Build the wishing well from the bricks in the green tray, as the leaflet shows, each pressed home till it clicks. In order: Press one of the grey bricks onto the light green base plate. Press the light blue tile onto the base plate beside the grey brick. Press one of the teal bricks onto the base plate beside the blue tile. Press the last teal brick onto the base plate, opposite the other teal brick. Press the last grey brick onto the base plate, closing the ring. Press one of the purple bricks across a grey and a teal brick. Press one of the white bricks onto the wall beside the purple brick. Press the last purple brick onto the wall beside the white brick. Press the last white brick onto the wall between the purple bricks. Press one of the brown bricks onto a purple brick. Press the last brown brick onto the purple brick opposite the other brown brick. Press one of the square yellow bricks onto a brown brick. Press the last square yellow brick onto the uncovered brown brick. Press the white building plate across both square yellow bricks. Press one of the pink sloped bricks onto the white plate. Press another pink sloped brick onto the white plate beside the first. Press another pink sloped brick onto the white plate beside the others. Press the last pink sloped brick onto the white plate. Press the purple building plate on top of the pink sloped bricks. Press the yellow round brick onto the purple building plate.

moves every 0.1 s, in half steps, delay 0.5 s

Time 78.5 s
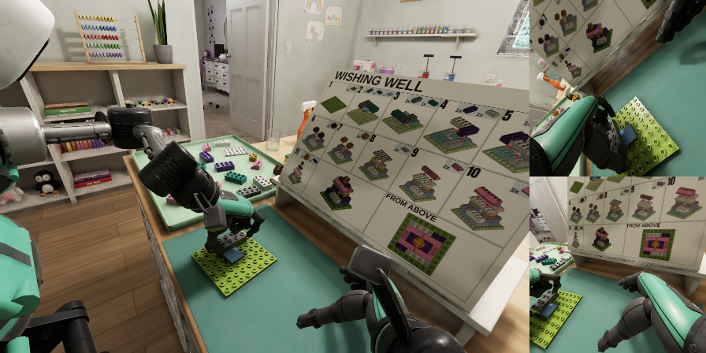C528 R529581303451572550571500570096t515488623i521606624m504606625r487607622l472604602e492532191 L489585335495600504422499438034t515487610i515419611m506457574r490460566l479461559e420542388

L490498591502484499500
L490496594499484498500e447494523
L491496593499484498500e449492519
L492494590500484497500e457494516
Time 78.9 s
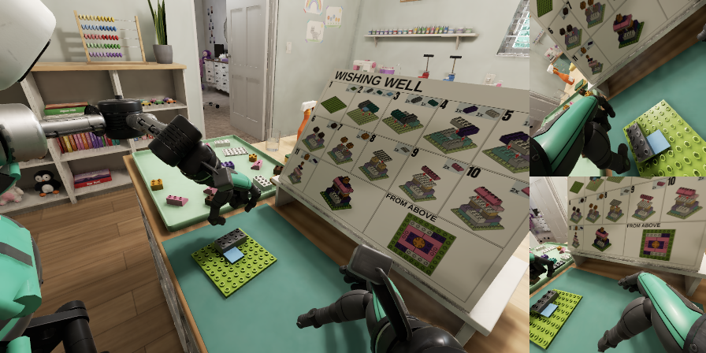C528 R529581303451572550571500570096t515488623i521606624m504606625r487607622l472604602e492532191 L488581352496600502428499431034t515487610i515419611m506457574r490460566l479461559e410542395

L493496592500484497500
L491498593499486498500
L493496592500486497500
L492496587500484497500
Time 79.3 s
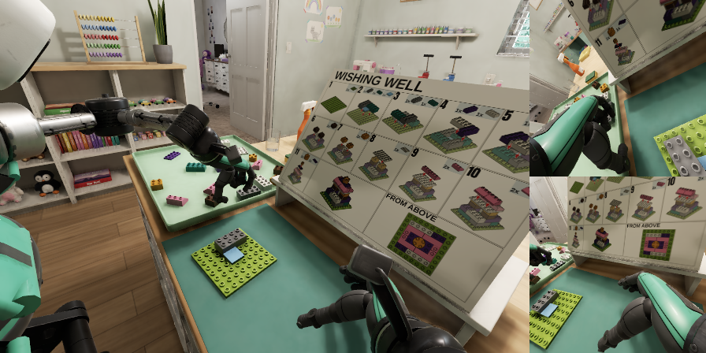C528 R529581303451572550571500570096t515488623i521606624m504606625r487607622l472604602e492532191 L486581372497600501437499422034t515487610i515419611m506457574r490460566l479461559e399542400

L494496576500486497500
L494496563500488497500
L493498549500492500500
L494498538500494500500
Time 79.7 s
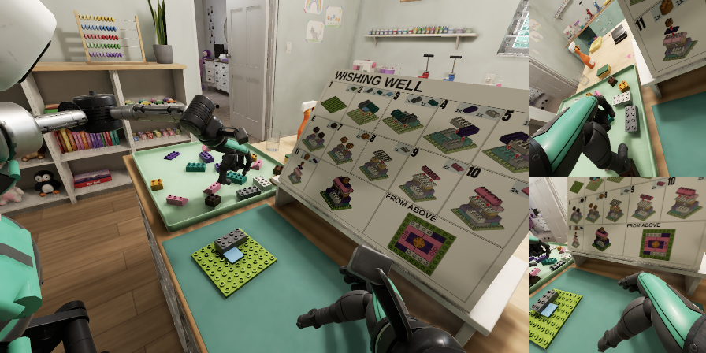C528 R529581303451572550571500570096t515488623i521606624m504606625r487607622l472604602e492532191 L484580392498600500446499416034t515487610i515419611m506457574r490460566l479461559e391542402

L496498524502496499500
L498498514
L499500506500498500500
hold
